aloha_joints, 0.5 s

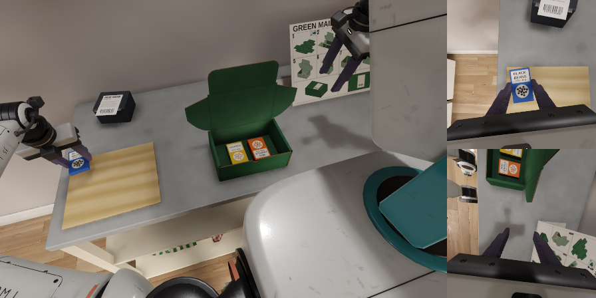R joints 126 48 -112 96 -74 86 -43, 507 -265 227, 17 0 -98, 98 -5 17, 66. L joints 94 67 -99 70 -90 68 12, 565 534 72, 30 4 -95, 14 -99 0, 54. Torso joints 332. Base. Camera 43 195 624, 60 -16 -78, -29 -96 -3
[1.634, 1.170, -1.723, 1.228, -1.578, 1.193, 0.206, 0.42, 2.194, 0.839, -1.961, 1.677, -1.283, 1.495, -0.757, 0.51, 0.332, 0.000, 0.000, 0.000]

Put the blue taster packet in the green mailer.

[1.712, 1.196, -1.674, 1.685, -1.674, 1.340, 0.574, 0.39, 2.194, 0.839, -1.961, 1.677, -1.283, 1.495, -0.757, 0.51, 0.331, 0.000, 0.000, 0.000]
